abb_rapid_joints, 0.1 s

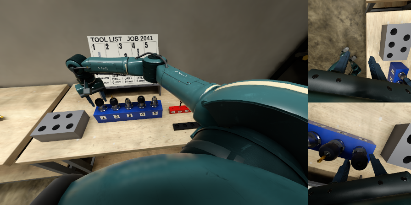R joints 84 13 -85 59 -97 90 -131, 579 -76 944, 0 0 -100, 5 100 0, 52. L joints 92 49 -79 92 -88 103 -97, 493 266 1052, 0 0 -100, 64 -77 0, 50. Torso joints 406. Base. Head -40 46. Camera 91 -52 1336, 53 -45 -72, -64 -76 0
T_ROB_R: MoveAbsJ [84.5,12.7,-85.4,58.8,-96.5,90.0,-131.4], vmax, fine, tool0;
T_ROB_R: g_MoveTo 52.0;
T_ROB_L: MoveAbsJ [92.2,49.5,-78.8,92.4,-88.1,102.8,-96.7], vmax, fine, tool0;
T_ROB_L: g_MoveTo 49.9;
Set_torso [406.3];
Set_base [0.0,0.0,0.0];
Set_head [-40.1,45.7];

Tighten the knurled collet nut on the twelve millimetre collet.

T_ROB_R: MoveAbsJ [84.7,12.8,-85.9,58.9,-96.0,89.7,-149.2], vmax, fine, tool0;
